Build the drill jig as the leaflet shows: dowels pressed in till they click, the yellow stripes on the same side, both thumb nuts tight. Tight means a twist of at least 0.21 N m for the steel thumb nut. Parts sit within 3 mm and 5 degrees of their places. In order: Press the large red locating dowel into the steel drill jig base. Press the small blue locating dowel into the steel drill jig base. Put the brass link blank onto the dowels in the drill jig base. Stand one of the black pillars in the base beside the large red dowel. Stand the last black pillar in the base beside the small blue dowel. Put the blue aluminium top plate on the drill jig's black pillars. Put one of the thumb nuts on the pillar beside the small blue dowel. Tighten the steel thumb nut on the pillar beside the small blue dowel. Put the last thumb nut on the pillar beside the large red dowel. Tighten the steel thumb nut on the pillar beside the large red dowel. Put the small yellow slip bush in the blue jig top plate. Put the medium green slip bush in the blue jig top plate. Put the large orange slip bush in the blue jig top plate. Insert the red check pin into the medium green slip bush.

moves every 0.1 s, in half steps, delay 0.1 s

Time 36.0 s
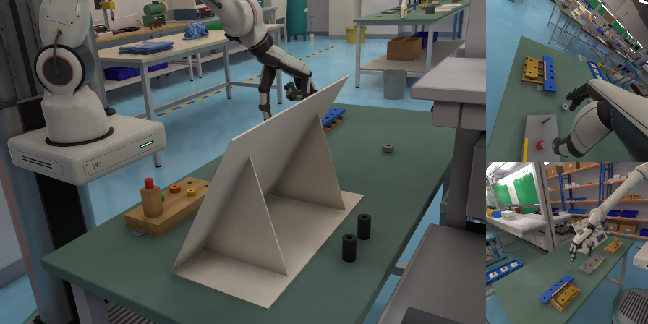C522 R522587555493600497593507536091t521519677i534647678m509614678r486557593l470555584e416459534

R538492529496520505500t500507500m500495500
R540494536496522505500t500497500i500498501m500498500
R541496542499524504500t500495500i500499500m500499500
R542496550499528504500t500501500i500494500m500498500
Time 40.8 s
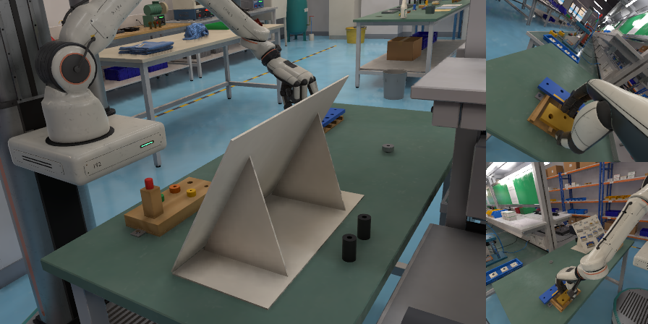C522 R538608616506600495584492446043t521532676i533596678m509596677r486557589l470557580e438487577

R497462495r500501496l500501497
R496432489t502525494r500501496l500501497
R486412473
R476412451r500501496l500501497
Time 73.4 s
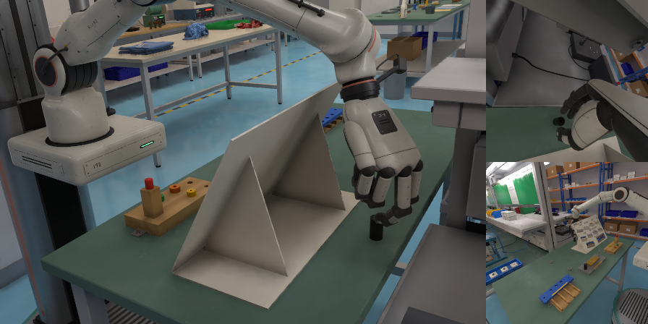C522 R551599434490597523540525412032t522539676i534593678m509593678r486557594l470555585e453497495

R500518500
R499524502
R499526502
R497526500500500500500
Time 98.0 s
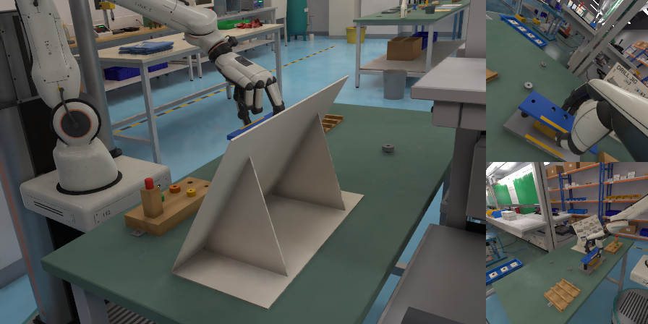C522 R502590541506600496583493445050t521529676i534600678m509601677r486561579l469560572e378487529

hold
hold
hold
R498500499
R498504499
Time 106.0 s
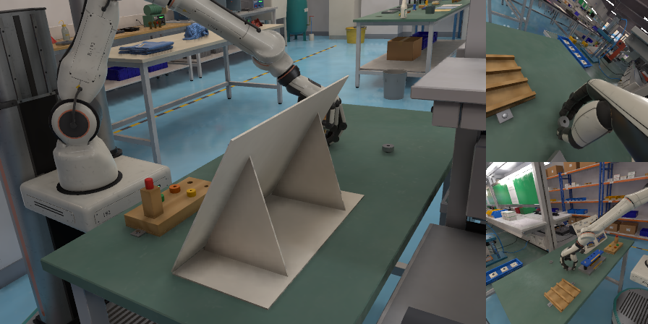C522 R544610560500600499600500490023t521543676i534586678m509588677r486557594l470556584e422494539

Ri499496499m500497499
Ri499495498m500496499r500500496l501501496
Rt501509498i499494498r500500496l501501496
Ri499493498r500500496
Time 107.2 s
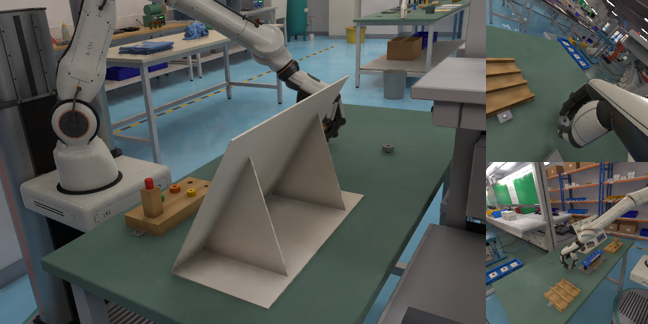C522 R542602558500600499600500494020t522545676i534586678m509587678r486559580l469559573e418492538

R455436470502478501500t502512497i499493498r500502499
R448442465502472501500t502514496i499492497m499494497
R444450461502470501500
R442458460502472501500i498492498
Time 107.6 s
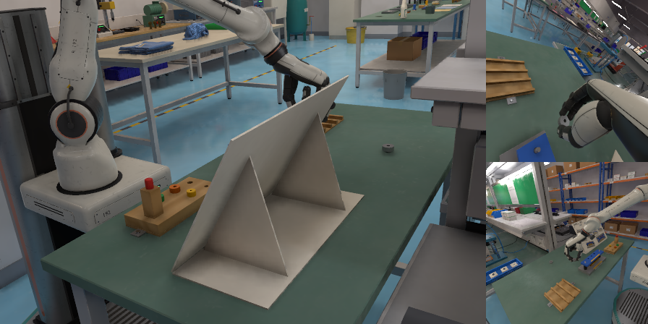C522 R532591552501600499599499511020t522545676i534585678m508587677r486560580l469560572e404488533

R439462457502470501500
R438464456500470503500
R435466454500468503500
R427470450502466501500
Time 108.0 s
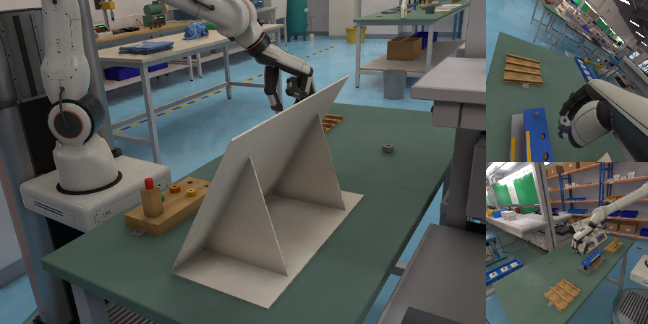C522 R519584542501600499594499534019t522545676i534585678m508587677r486560580l469560572e390486531

R423474446502466501500
R421480445500464503500
R421488445500464503500
R419498444501466506500
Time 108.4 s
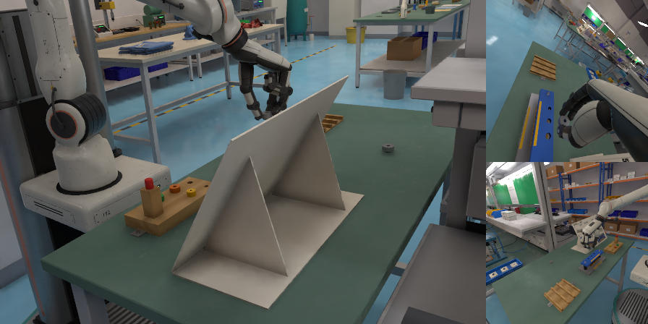C522 R501580531503600500582498558019t522545676i534585678m508587677r486560580l469560572e380486533

R429512451501474506500
R442526460501482506500
R462530474499490504500
R483526486
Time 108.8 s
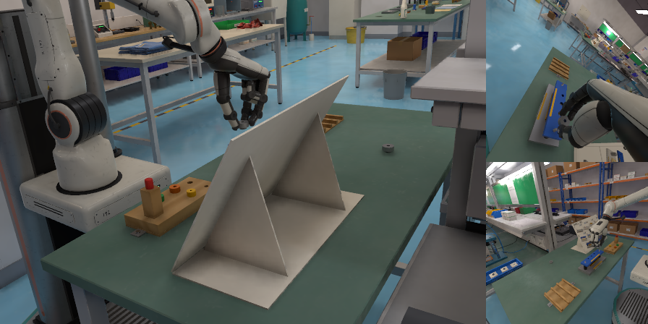C522 R489584522502600500573498569019t522545676i534585678m508587677r486560580l469560572e378487535

R495518496
hold
hold
hold
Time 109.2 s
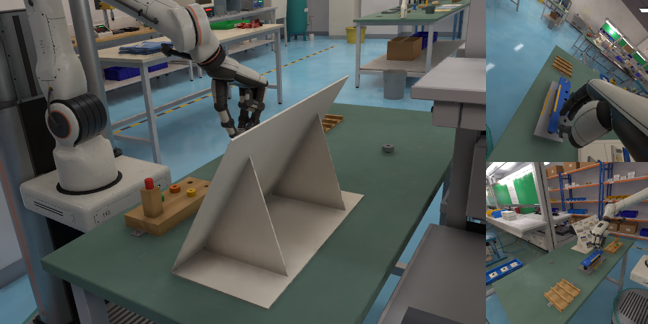C522 R489586522500600500572500569019t522545676i534585678m508587677r486560580l469560572e379486535

R498500496499500502500
R497502495
hold
R498502499
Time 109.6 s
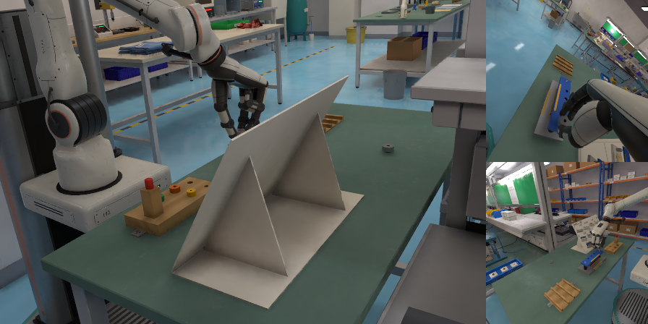C522 R488587521500600499572501569019t522545676i534585678m508587677r486560580l469560572e379486535

R498502499
R498504499
R498506499
R498506499
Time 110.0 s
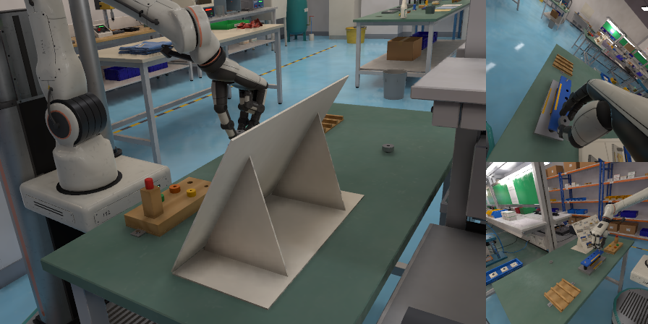C522 R488588521500600499572501569019t522545676i534585678m508587677r486560580l469560572e380486534

R498504499
R498506499
hold
hold
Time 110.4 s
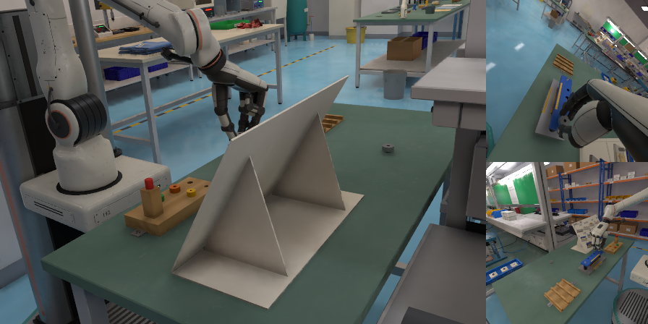C522 R488589521500600499572501569019t522546676i534585678m508587677r486560580l469560572e380486534

hold
R498502499
R498506499t501513497i498491497m501495499
R498508499
R498506499
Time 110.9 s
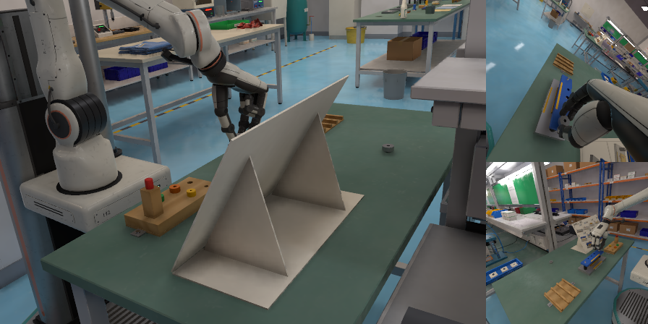C522 R488590521500600499572500569020t521546676i534586678m509587677r486560580l469560572e381486534

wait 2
Rt501507499i499495499m500497499
Rt500499500i500499500m500499500
Ri500501500m500501500
Rt500498500i500502500m500502500
Rt500498500i500502500m500503500
Rt500497500i500502500m500503500
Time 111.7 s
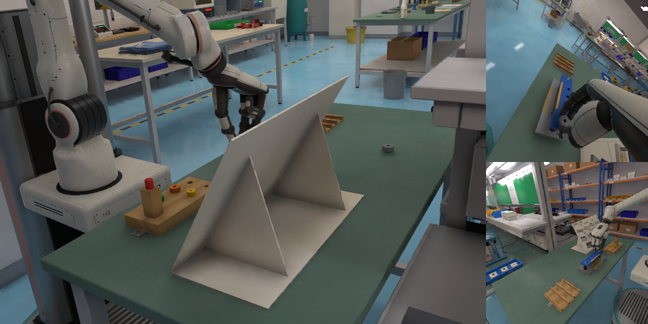C522 R488591521500600499572500569024t521543677i534588679m509589678r486560580l469560572e381486534

Rt500492500i499511499m500509500r500500504l501497503
Rt500488500i500515499m500513500r500498505l500498504
Rt500484500i500517500m500516500r500496506l501497508
Rt500485500i500514500m500514500r500498508l500499505
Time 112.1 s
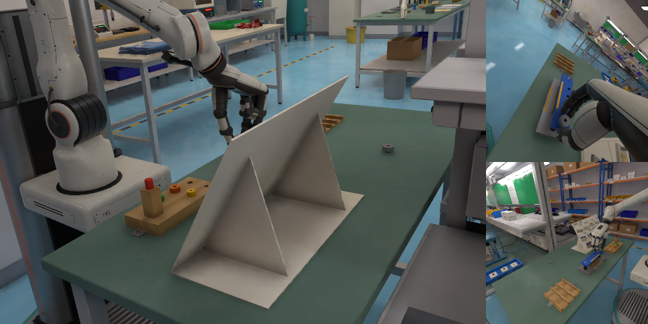C522 R488591521500600499572501569047t521533677i533601678m509601678r486559584l469557576e381486534

Ri500509500l501500503
Rr500501505l501500502
Rr500500503l501500502
Rr500500503l500500502
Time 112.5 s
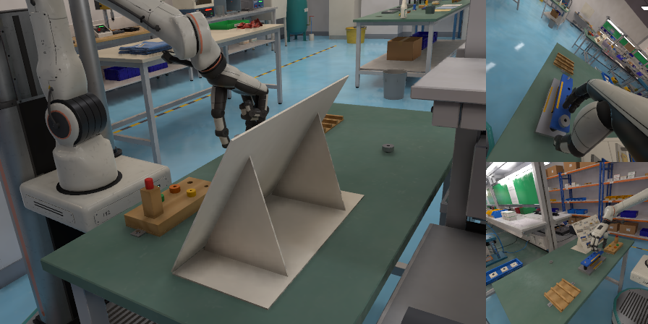C522 R488591521500600499572501569070t521521677i534612678m509612678r486558592l470556581e381486534

R505500507l500500502
R517502517503500500500l500500502
R520502517
R511500509l501499501
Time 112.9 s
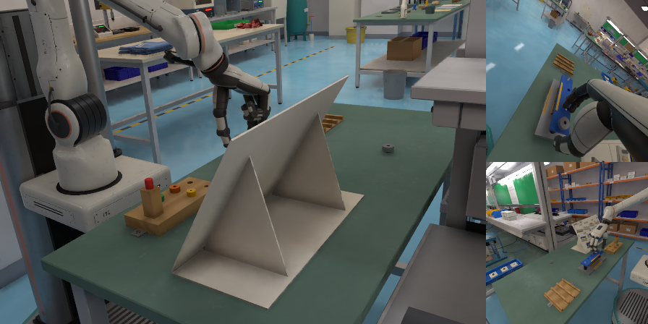C522 R491591524499600500572500569071t521521677i534612678m509612678r486557594l469556584e383486533

hold
R497498500
hold
R500498510
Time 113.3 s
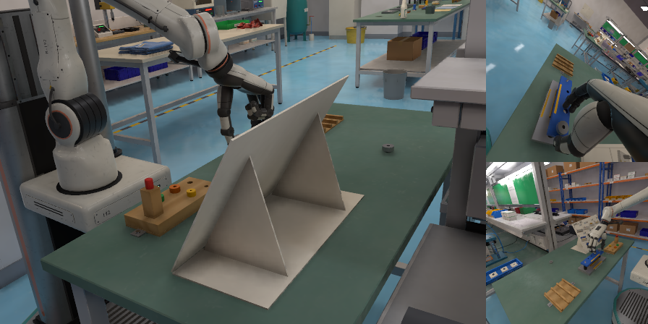C522 R492591524500600500572500569071t521521677i534612678m509612678r486557594l470555584e383486533

R504498529501500498500
R508498540
R511498537t501502500
R517498530t501508500
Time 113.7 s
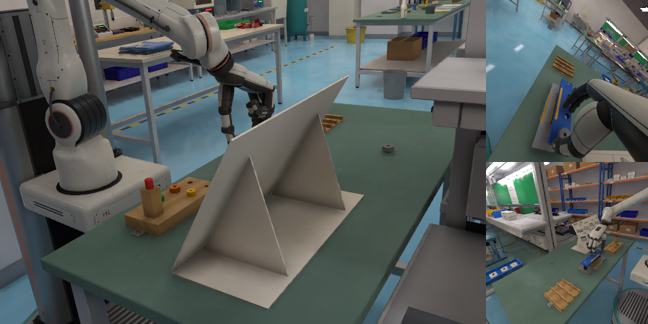C522 R493591531500600501572500569078t522513677i534612678m509612678r486557594l470555584e382486533

R526496519t499510499
R530496504t497511499
R532498493500498497500t495509499
R528498479t493504500
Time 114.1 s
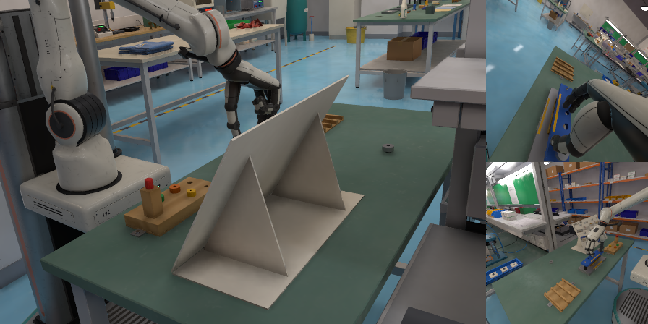C522 R498591534500600501573500569067t527524676i534612678m509612678r486557594l470555584e386486531

R519500471t492500500
R507500467t493496500
R495502465t495493500
R483500470t497490501
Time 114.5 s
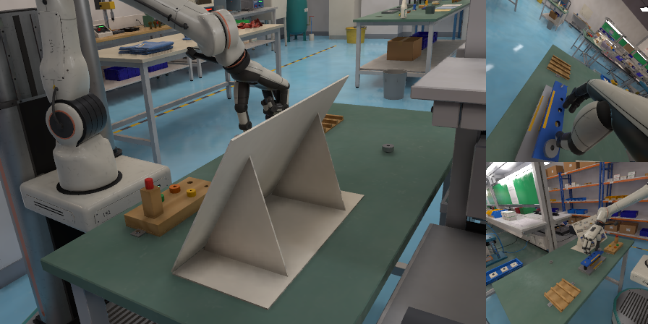C522 R501591528501600501572499569061t518530675i534612678m509612678r486557594l470555584e390486530

R472500477t500488501
R466500490t503489501
R465500502t505491501
R470500514t508495501
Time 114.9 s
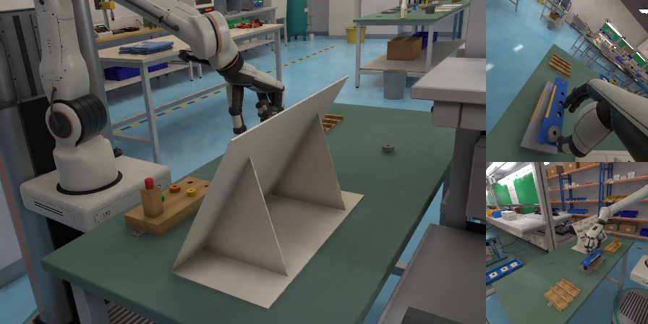C522 R496591525501600501572499569073t514518676i534612678m509612678r486557594l470555584e386486532

R478500523t509499501
R491498529t508503500
R503498531t506506500
R514498527t503509500
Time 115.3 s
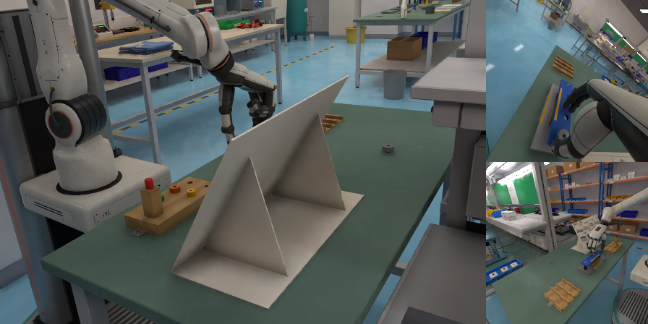C522 R493591530501600500572499569080t523512677i534612678m509612678r486557594l470555584e382486533

R523498519t500510500
R529498506t498511499
R530498491t496509499
R527498480t493506499
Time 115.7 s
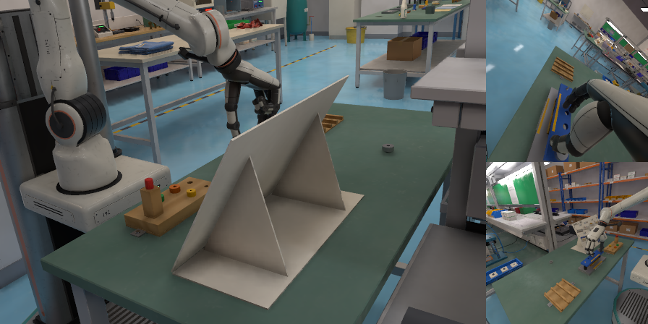C522 R498591534500600501572500569069t529523676i534612678m509612678r486557594l470555584e387486531

R519500471t491501500
R507500467t492497500
R492502465t494494501
R481500469t496491501
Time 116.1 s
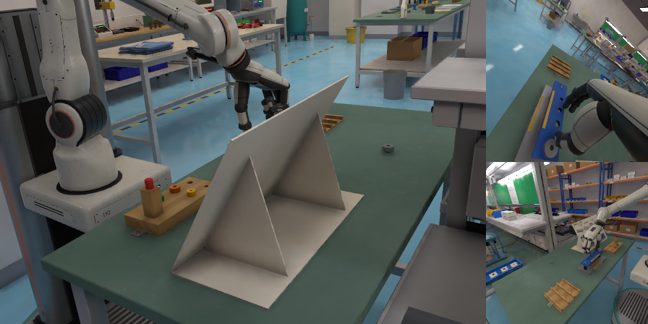C522 R502591529501600501572499569061t520530675i534612678m509612678r486557594l470555584e390486530

R472500477t499489501
R466502490t502488501
R463502503t504490501
R469500516t507494501
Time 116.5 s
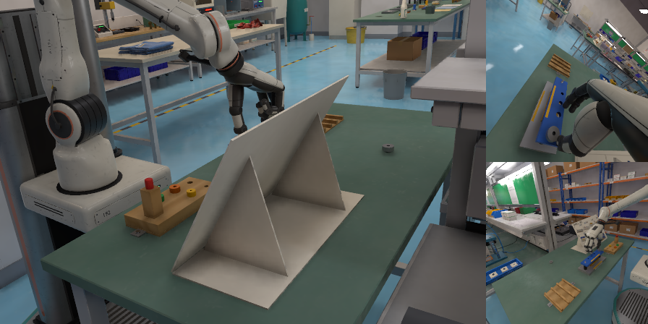C522 R497591525501600501572499569072t514519676i534612678m509612678r486557594l470555584e386486532

R478500523t509499500
R490500528t508503500
R500500531t507507500
R514498527t504509500
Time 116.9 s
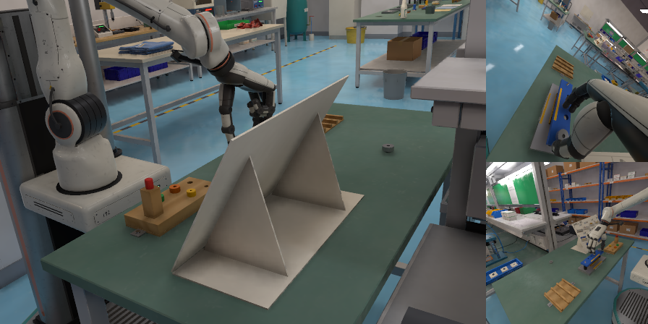C522 R493591530501600500572499569080t522511677i534612678m509612678r486557594l470555584e382486533

R523498519t501511500
R529498506t498511500
R531498494t496509500
R527498480t493506499
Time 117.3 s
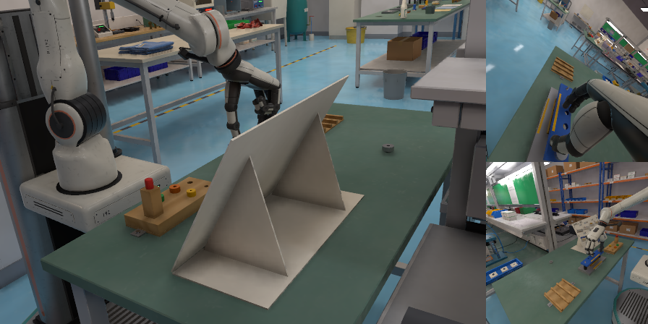C522 R498591534500600501573500569069t529522677i534612678m509612678r486557594l470555584e387486531

R517500470t491501499
R505500465t492498500
R494500466t494494500
R483500470t496491501
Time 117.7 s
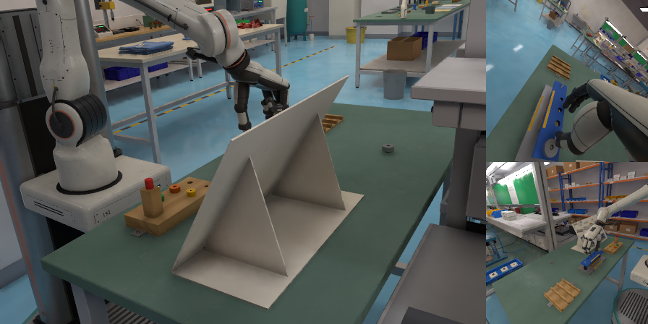C522 R502591529501600501572499569060t521531676i534612678m509612678r486557594l470555584e390486530

R472500477t498489501
R462500484t501488501
R451502490t504489501
R457500496t507493501
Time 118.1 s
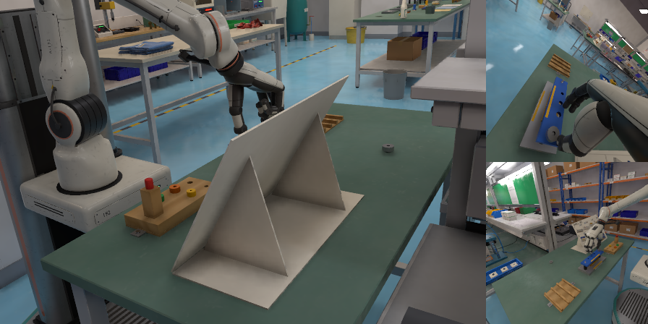C522 R496591525501600501572499569071t515520676i534612678m509612678r486557594l470555584e385486532

R478500498t505499500
Rt502503500
Rt501504500
Rt500503500
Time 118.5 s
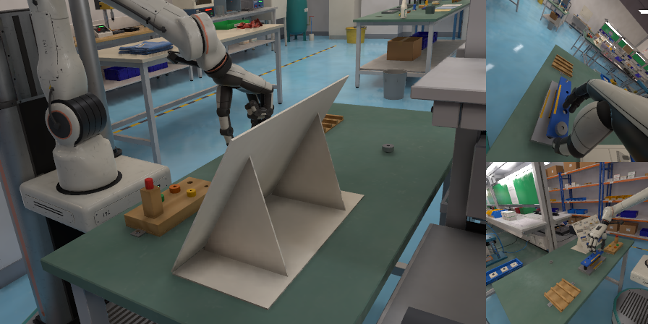C522 R492591524501600501572499569073t521518677i534612678m509612678r486557594l470555584e383486533

R500498510t500502500
R503500528
R508500538
R510500535500500500500
